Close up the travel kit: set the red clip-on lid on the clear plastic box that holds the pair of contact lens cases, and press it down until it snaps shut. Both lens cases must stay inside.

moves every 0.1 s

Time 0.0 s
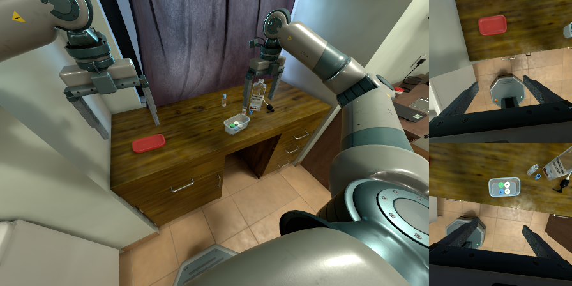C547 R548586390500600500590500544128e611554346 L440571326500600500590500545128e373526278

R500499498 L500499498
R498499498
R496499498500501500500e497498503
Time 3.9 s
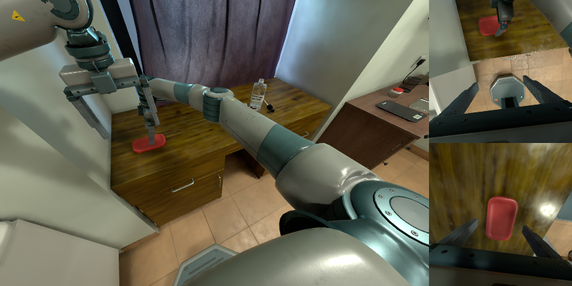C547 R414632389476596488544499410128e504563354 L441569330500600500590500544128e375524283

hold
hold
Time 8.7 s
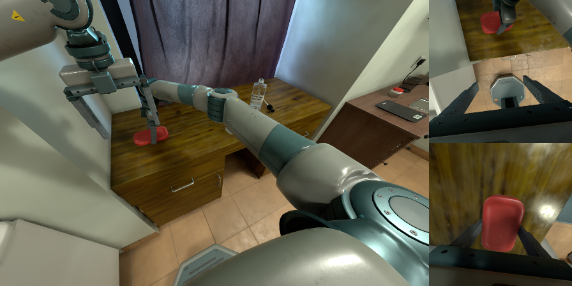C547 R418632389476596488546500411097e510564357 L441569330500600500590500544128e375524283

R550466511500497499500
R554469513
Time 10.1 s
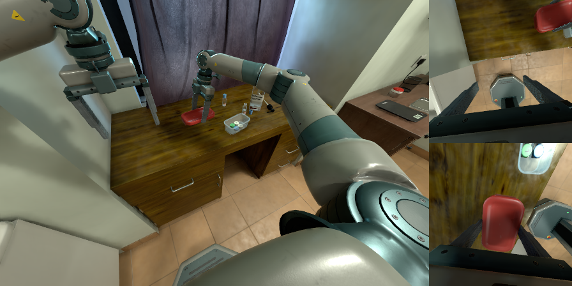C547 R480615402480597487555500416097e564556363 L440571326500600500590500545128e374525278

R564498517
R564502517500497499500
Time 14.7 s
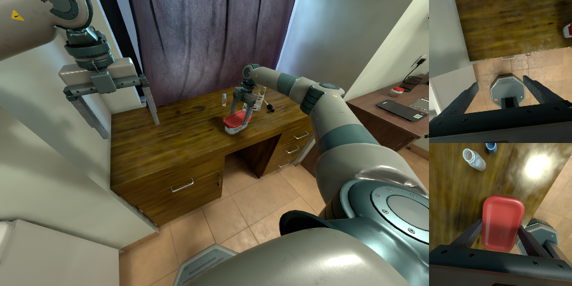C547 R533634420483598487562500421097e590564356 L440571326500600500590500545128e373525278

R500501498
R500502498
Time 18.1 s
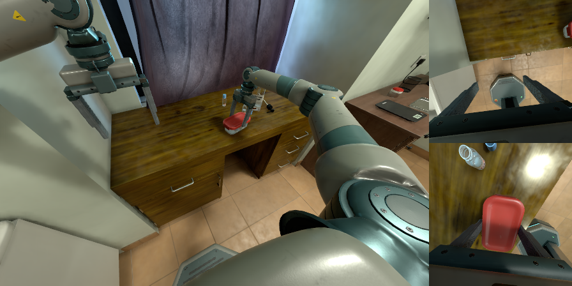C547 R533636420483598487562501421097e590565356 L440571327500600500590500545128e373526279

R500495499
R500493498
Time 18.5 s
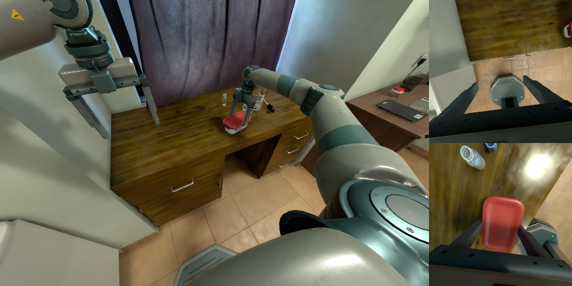C547 R533635419483598487562501421097e591565355 L440571326500600500590500545128e374525278

hold
hold
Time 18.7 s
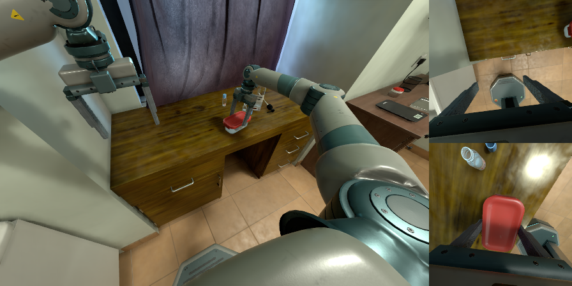C547 R533635419483598487562501421097e591565356 L440571326500600500590500544128e373525278

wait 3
R499499498
R499500498
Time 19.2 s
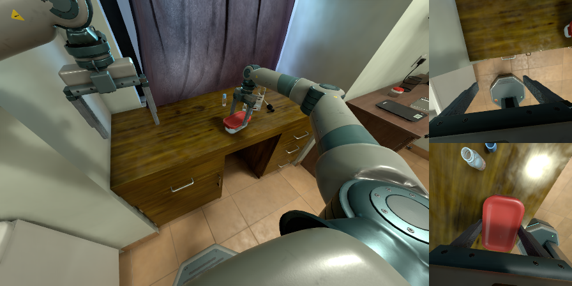C547 R533635419483598487562501421097e591564356 L440571326500600500590500545128e373525278

R499502498
R499503499
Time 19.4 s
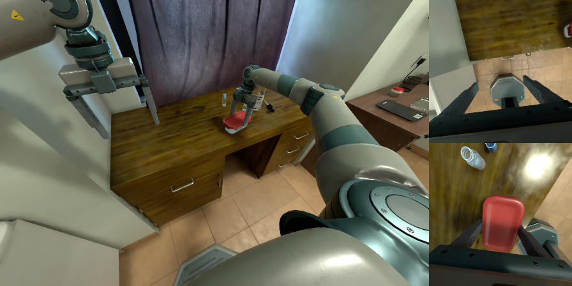C547 R533635419483598487562501421097e591565356 L440571326500600500590500545128e373525278

hold
R500502499
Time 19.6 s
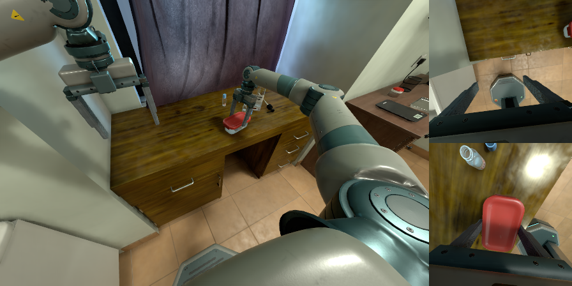C547 R533636419483598487562501421097e590565356 L440571326500600500590500545128e373525278

hold
hold
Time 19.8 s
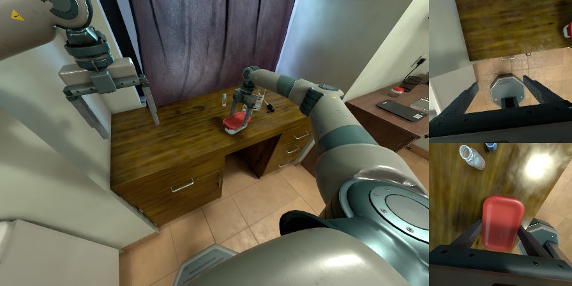C547 R533636419483598487562501421097e590565356 L440571326500600500590500545128e373525278

hold
hold
R499498498500500500531
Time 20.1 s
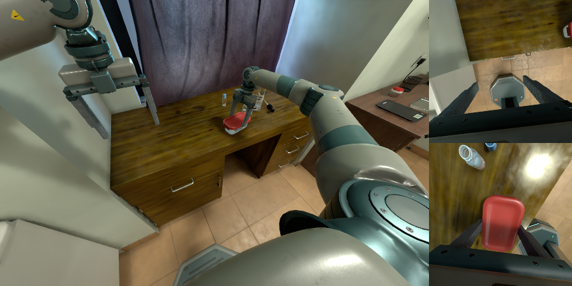C547 R533636419483598487562501421097e590565356 L440571326500600500590500545128e373525278

hold
hold
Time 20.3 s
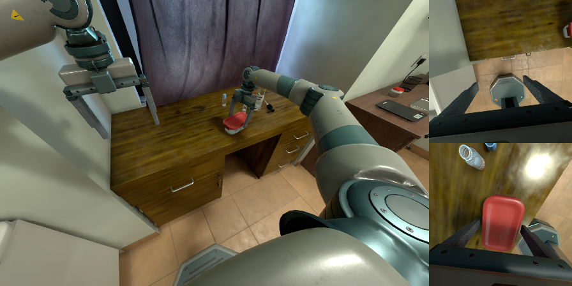C547 R533636419483598487562501421128e590565356 L440571326500600500590500545128e373525278

hold
R500497499
R500494499
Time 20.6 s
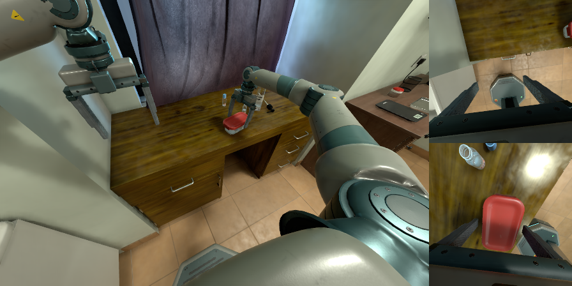C547 R533636419483598487562501421128e590565356 L440571326500600500590500545128e373525278

R500488499
R499480498e497490502
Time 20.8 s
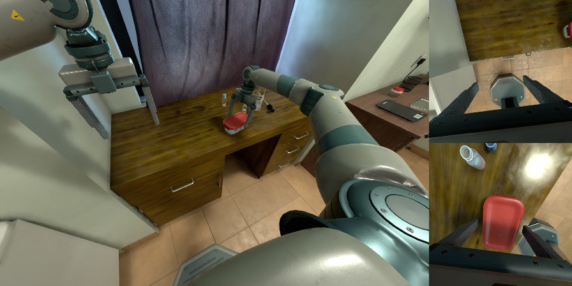C547 R533635419483598487562501421128e590565356 L440571326500600500590500545128e373525278

R499471498e497484503
R499462498e497481503
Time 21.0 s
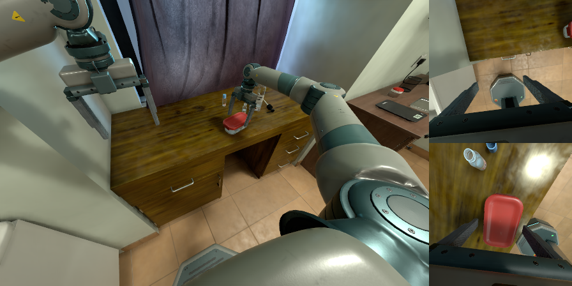C547 R533632419483598487562501421128e591563356 L440571326500600500590500545128e373526278

R500455497
R500451496
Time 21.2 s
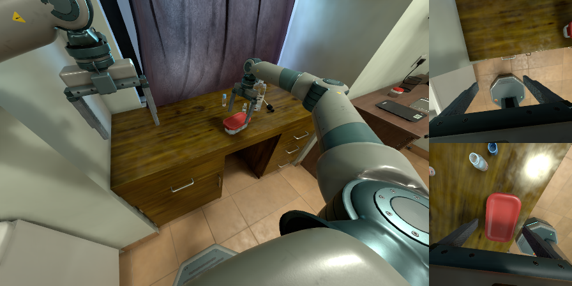C547 R533626419483598487562501421128e591560356 L440571326500600500590500545128e373526278

R502449493
R503450491
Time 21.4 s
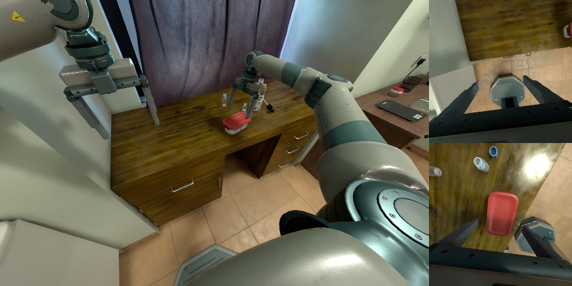C547 R533618419483598487562501421128e592556356 L440571326500600500590500545128e373526278

R504453490
R505459490
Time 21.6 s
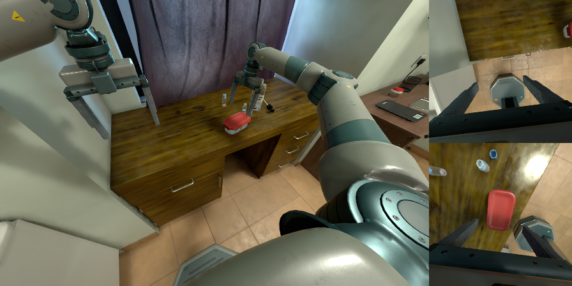C547 R534611418483598488562501421128e593553355 L440571326500600500590500545128e373526278

R505468490
R504477492
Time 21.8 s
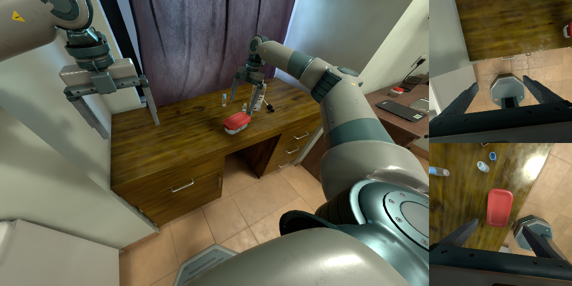C547 R535605416483598487562501421128e594551355 L440571326500600500590500545128e373526278

R502485494
hold
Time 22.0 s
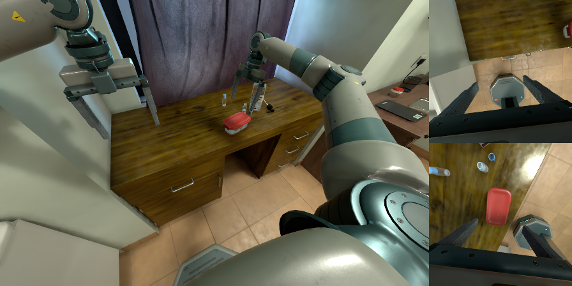C547 R535603415483598487562501421128e595550354 L440571326500600500590500545128e373526278

R500495497
hold
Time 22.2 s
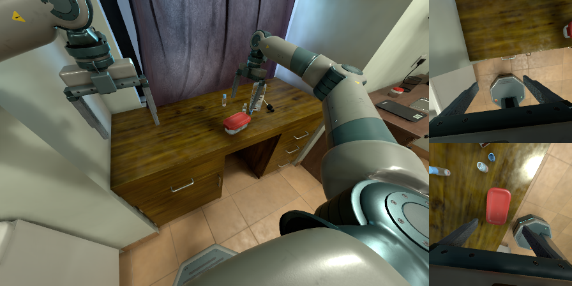C547 R535602415483598487562501421128e595550354 L440571326500600500590500545128e373526278

hold
hold
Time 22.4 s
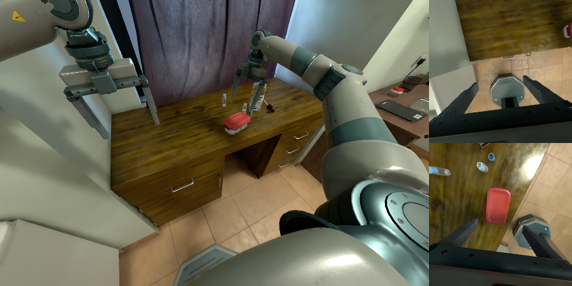C547 R535602415483598487562501421128e595550354 L440571326500600500590500545128e373526278

hold
hold
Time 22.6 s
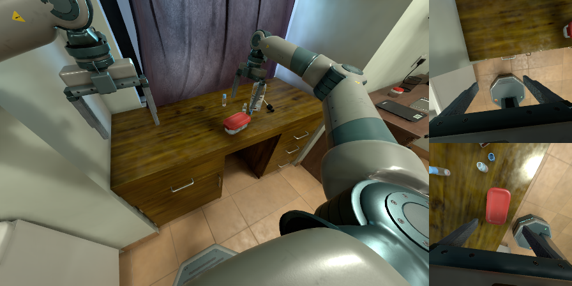C547 R535602415483598487562501421128e595550354 L440571326500600500590500545128e373526278

hold
hold
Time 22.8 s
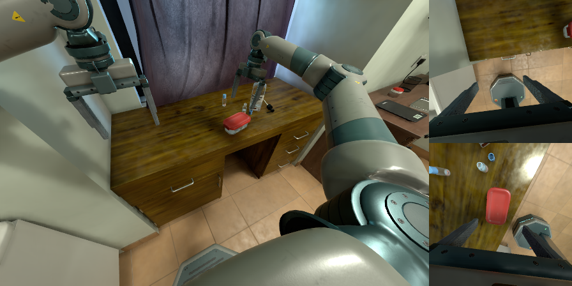C547 R535602415483598487562501421128e595550354 L440571326500600500590500545128e373526278

hold
hold
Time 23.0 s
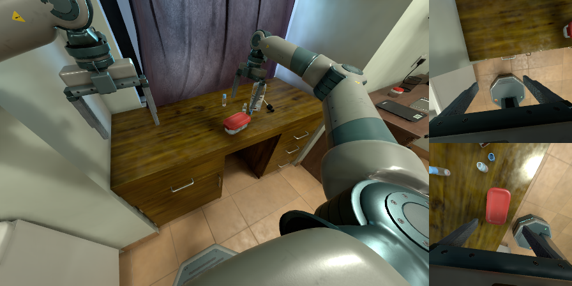C547 R535602415483598487562501421128e595550354 L440571326500600500590500545128e373526278

done
